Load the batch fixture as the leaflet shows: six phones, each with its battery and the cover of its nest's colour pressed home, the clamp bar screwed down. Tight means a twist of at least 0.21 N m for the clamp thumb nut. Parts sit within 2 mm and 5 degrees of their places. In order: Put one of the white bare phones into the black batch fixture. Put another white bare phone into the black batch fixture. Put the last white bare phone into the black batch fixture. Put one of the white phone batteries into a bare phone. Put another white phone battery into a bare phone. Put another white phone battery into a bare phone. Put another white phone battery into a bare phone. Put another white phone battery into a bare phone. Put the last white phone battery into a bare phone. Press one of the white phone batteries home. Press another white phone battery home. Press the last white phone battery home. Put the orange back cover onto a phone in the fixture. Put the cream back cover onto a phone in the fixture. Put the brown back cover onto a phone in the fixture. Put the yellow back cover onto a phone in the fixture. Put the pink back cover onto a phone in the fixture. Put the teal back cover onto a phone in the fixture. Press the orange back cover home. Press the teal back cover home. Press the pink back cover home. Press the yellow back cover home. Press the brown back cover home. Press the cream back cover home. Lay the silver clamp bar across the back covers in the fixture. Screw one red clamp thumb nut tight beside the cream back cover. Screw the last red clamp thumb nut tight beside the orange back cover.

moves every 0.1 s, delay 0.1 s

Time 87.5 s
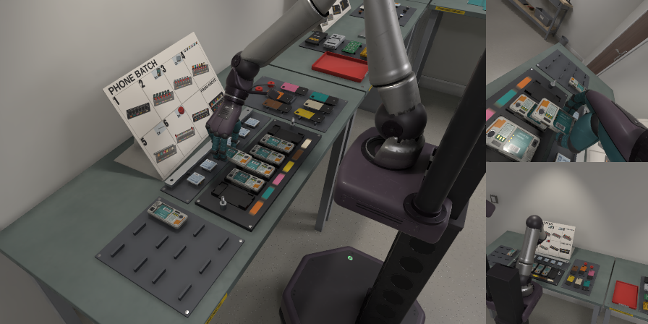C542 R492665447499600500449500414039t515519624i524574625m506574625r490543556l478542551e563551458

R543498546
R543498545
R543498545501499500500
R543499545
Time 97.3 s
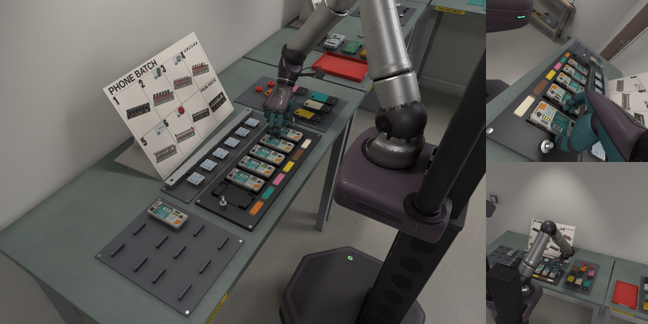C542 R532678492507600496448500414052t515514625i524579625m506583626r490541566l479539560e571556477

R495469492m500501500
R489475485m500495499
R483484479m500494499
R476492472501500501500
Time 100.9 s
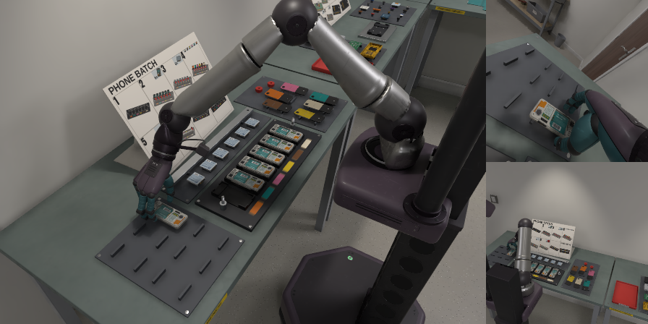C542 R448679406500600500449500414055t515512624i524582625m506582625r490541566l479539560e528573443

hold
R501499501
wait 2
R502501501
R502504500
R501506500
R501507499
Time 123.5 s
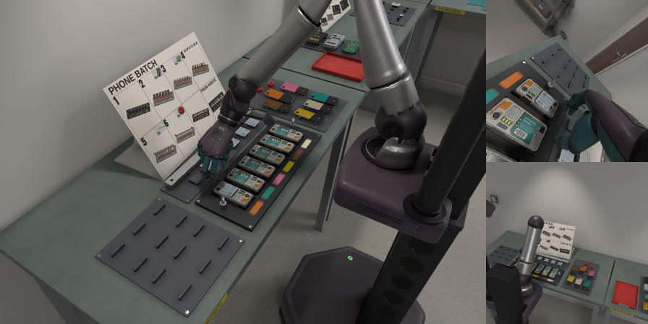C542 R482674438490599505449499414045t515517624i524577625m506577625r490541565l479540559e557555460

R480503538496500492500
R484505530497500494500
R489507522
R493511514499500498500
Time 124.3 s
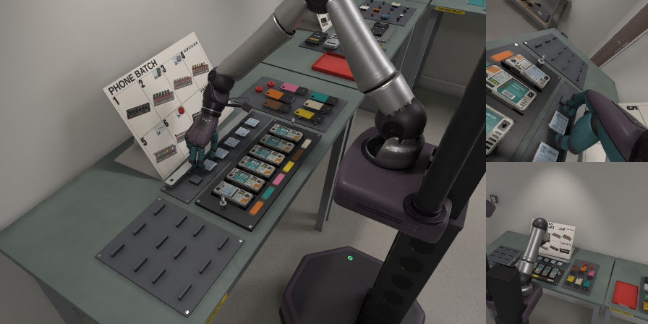C542 R474680453500600500449500414045t515517624i524577625m506577625r490540566l479540559e546565467

R501506500
hold
hold
hold
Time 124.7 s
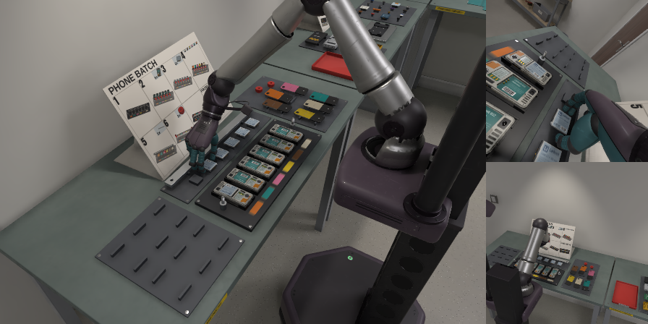C542 R474682453500600500449500414045t515517624i524577625m506577625r490540566l479540559e544566467

Rt500505500i500495500m500495500
hold
Ri500495500m500495500
Rt500504500i500495500m500495500
Rt500500501i500495500m500495500
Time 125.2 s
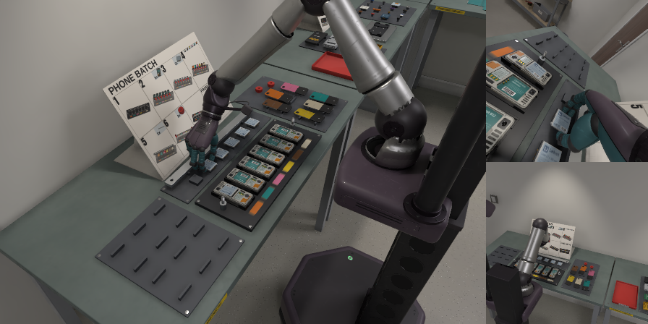C542 R474682453500600500449500414036t515521624i524572625m506572625r490540566l479540559e544566467

Rt500501500i500499500m499500500
Rt501507498i499499499m500499499r500500499
Rt501513497i499497499m500497499r500500497l500500498
Rt501513497i499494498m500495498l501500497
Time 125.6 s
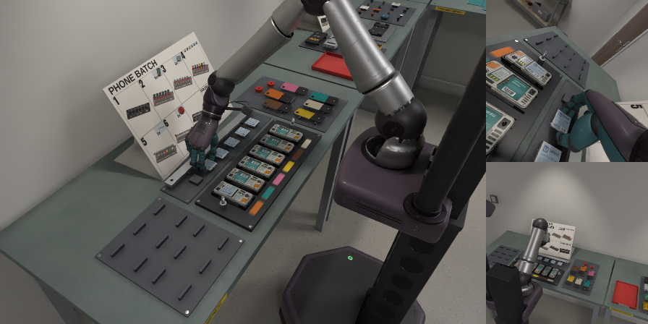C542 R474682453500600500449500414034t515522624i524571625m506571625r490540565l479540559e544566467

Rm500494498r500500497
Ri499493499m500493498r500500497l501501498
Rr500500497l500500498
Rr500500497l500500498
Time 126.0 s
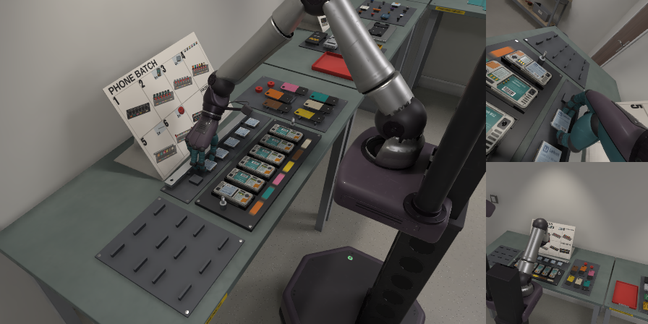C542 R474682453500600500449500414032t515523624i523570625m506570625r490540561l479540556e544566467

hold
Rr500501497l500501498
R501497500
R501494500
R501489500t500512498r499501499l500501498
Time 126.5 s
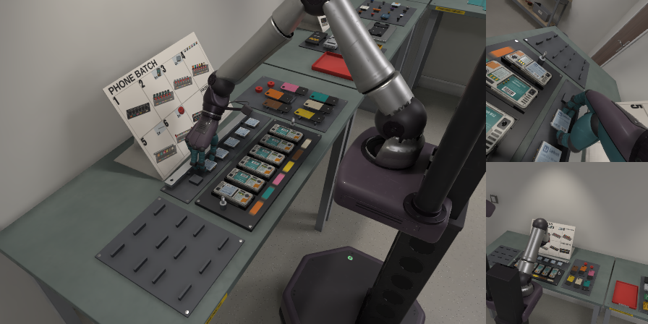C542 R474682453500600500449500414032t515523624i523570625m506570625r490540558l479541553e544566467

R502484500
R505482498
R511483494501500502500i500494499m500495499r500501499
R518487489502500503500
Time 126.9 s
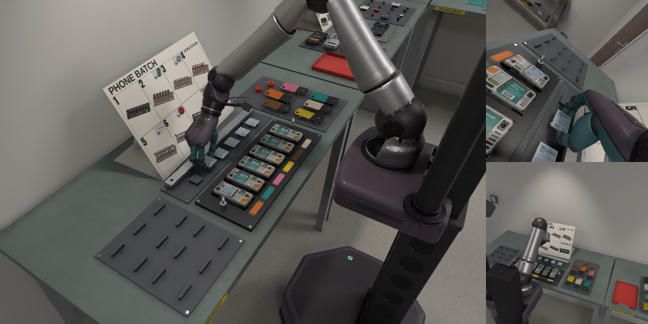C542 R474678453500600500449500414032t515522624i523570625m506570625r490541557l478542551e546564466

R525492486503500505500
R532496482504500506500
R539498477504500508500
R542499475505500508500e532480493
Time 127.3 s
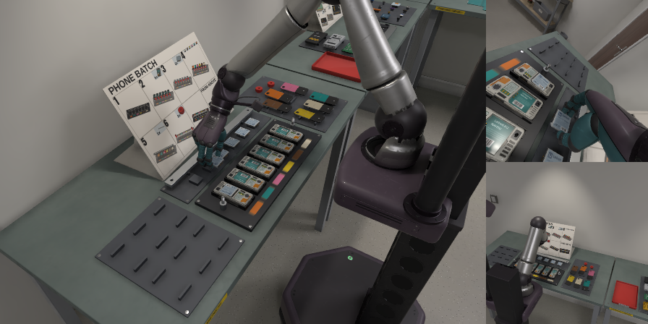C542 R481675448495600503449500414032t514523624i524570626m507571625r490542556l478542551e553558464

R541500476505500508500
R536501480504500507500
R530502484503500506500
R522503489502500504500
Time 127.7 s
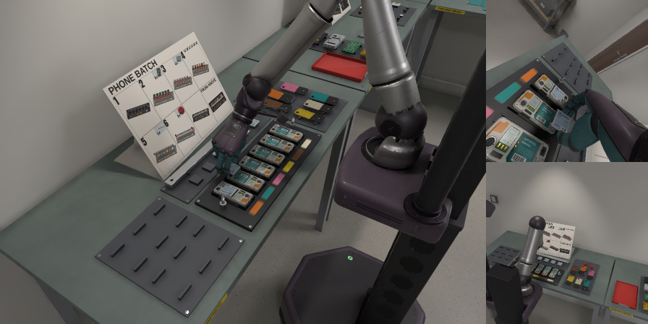C542 R493675441486599508449500414032t514523624i524570626m507571625r490542556l478542551e563552462

R515505493t502512498m499493498r500501499
R508506496501500501500
hold
hold
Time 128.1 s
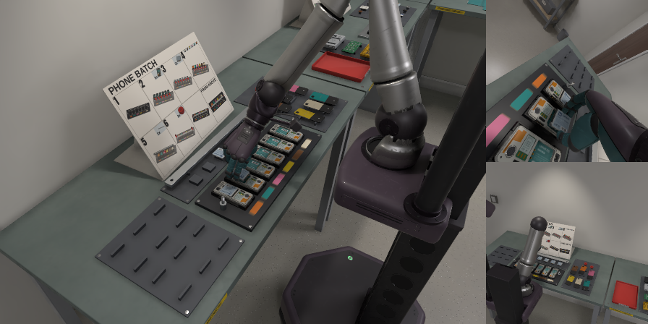C542 R499676438482598510448500414032t515523624i524570626m506570625r490543556l478542551e567552465

hold
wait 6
R502499500
R503499500
R503499500500499500500
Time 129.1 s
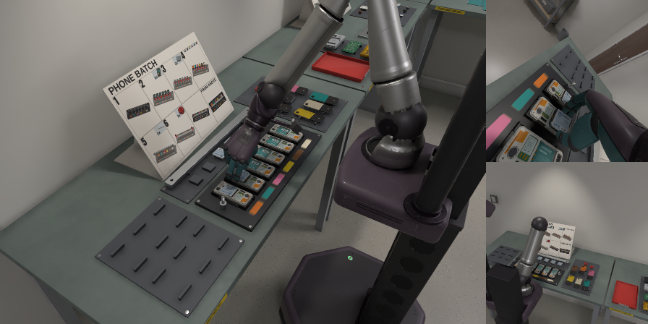C542 R499677438482598511449500414032t515523624i524570626m506570625r490543556l478542551e566552465

hold
R502500500
R501501500
hold
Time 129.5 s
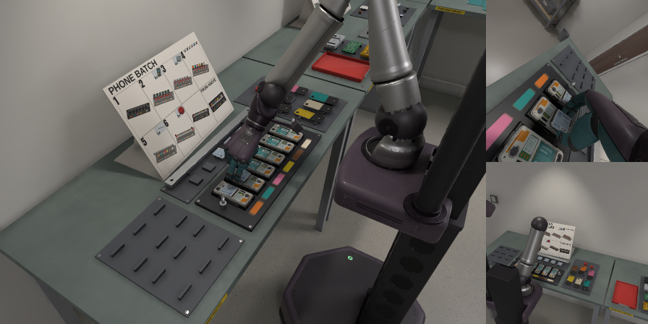C542 R499677438482598511449500414032t515523624i524570626m506570625r490543556l478542551e566552465

hold
hold
R501500499
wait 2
R501499500t500512497m500495498
hold
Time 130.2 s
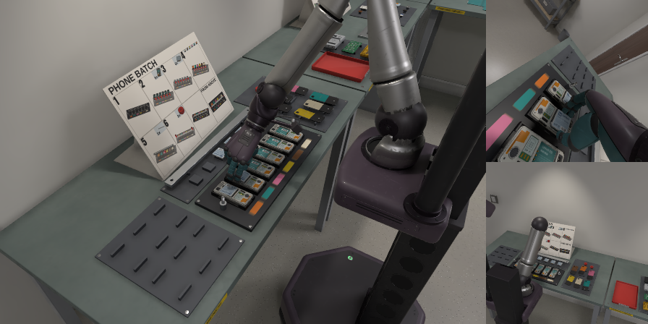C542 R499678437482598511449500414032t515523624i524570626m506570625r490543556l478542551e566552466

hold
hold
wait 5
Rt500506499i500497499m500497499
Rt500499500i500499500m500499500
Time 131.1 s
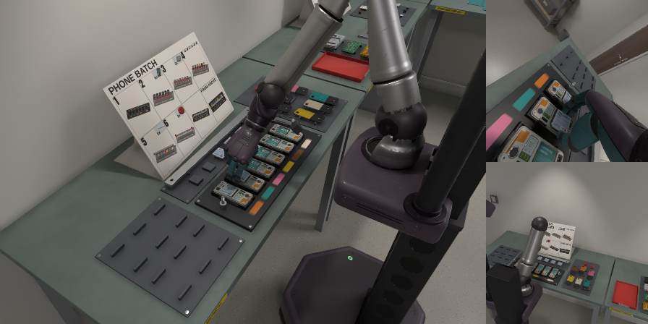C542 R499677438482598511449500414032t515523624i524570626m506570625r490543556l478542551e566552465

Rt500498500i500502500m500502500
Rt500496500i500505500m500504500
Rt500495500i500507500m500506500r500499502l500499501
Rt500497500i500505500r500498506l501497503
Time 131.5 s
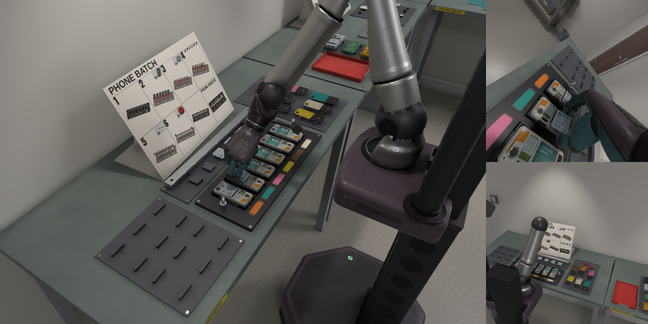C542 R499677438482598511449500414037t514520624i524572626m506573625r490543556l478542551e566552465

Rr500499504l500498505
Rr500499503
Rt501500500r500499505l500500502
Rl501500502
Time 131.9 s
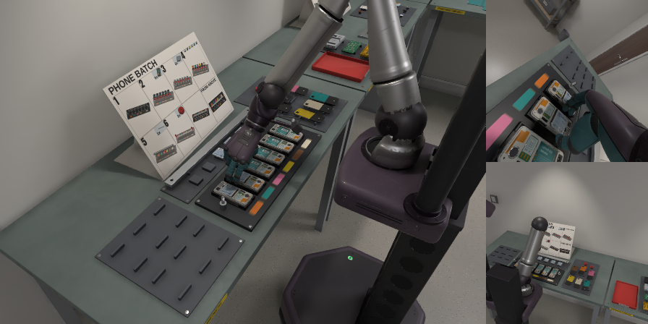C542 R499677438482598511449500414045t514517624i524577626m506577625r490541560l478539555e566552465

Rr500500504
Ri500499500l500500502
Rl500500502
hold
R501499500l500500501
R501495500
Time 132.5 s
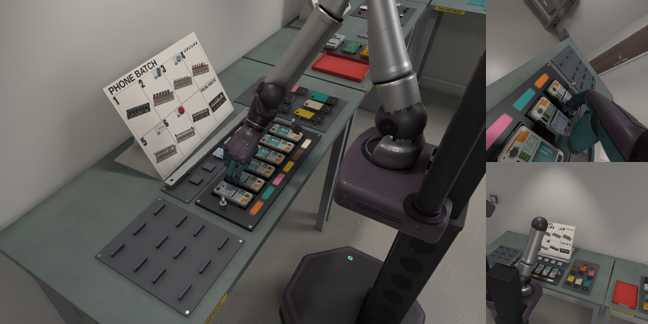C542 R499677438482598511449500414045t515517624i524576626m506577625r490540566l479539559e566552465

R500492501
R498489504
R495490509499500499500
R491494517498500497500
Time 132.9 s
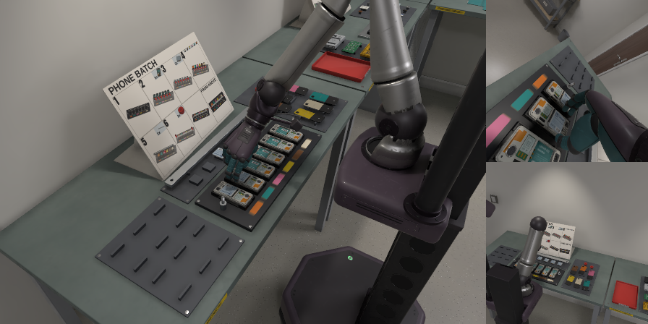C542 R498675438482598511449500414045t515517624i524576626m506577625r490540566l478539559e567551464

R488499524497501496500
R482502533496501494500
R478503541496501493500
R474503546496500492500
